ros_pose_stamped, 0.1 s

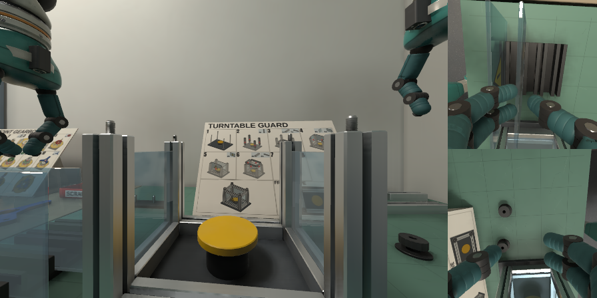R 420 -273 240, 0 -1 -100, -100 0 0, 43, tips 0 -30 145, 12 30 146, -12 30 147. L 371 315 179, 0 0 -100, 100 0 0, 10, tips 0 14 146, 12 -13 147, -12 -13 147. Base. Head 6 0. Camera 191 9 173, 100 10 0, 10 -100 0
right_pose: {position: {x: 0.4202, y: -0.2733, z: 0.2403}, orientation: {x: 0.707, y: -0.707, z: 0.001, w: 0.004}}
right_gripper: {position: 0.0433}
right_thumb: {thumb_x: 0.0000, thumb_y: -0.0304, thumb_z: 0.1450}
right_index: {index_x: 0.0115, index_y: 0.0296, index_z: 0.1462}
right_middle: {middle_x: -0.0115, middle_y: 0.0303, middle_z: 0.1469}
left_pose: {position: {x: 0.3707, y: 0.3151, z: 0.1788}, orientation: {x: -0.708, y: -0.707, z: 0.001, w: 0.001}}
left_gripper: {position: 0.0097}
left_thumb: {thumb_x: 0.0000, thumb_y: 0.0140, thumb_z: 0.1458}
left_index: {index_x: 0.0115, index_y: -0.0130, index_z: 0.1466}
left_middle: {middle_x: -0.0115, middle_y: -0.0127, middle_z: 0.1466}
base: {forward: 0.0000, left: 0.0000, turn_left: 0.000}
head: {pan: 0.097, tilt: 0.002}

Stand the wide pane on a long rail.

right_pose: {position: {x: 0.4201, y: -0.2733, z: 0.2404}, orientation: {x: 0.707, y: -0.707, z: 0.001, w: 0.004}}
right_gripper: {position: 0.0438}
right_thumb: {thumb_x: 0.0000, thumb_y: -0.0305, thumb_z: 0.1450}
right_index: {index_x: 0.0115, index_y: 0.0297, index_z: 0.1461}
right_middle: {middle_x: -0.0115, middle_y: 0.0304, middle_z: 0.1468}
left_pose: {position: {x: 0.3707, y: 0.3150, z: 0.1698}, orientation: {x: -0.708, y: -0.706, z: 0.001, w: 0.000}}
left_gripper: {position: 0.0093}
left_thumb: {thumb_x: 0.0000, thumb_y: 0.0141, thumb_z: 0.1458}
left_index: {index_x: 0.0115, index_y: -0.0123, index_z: 0.1465}
left_middle: {middle_x: -0.0115, middle_y: -0.0128, middle_z: 0.1466}
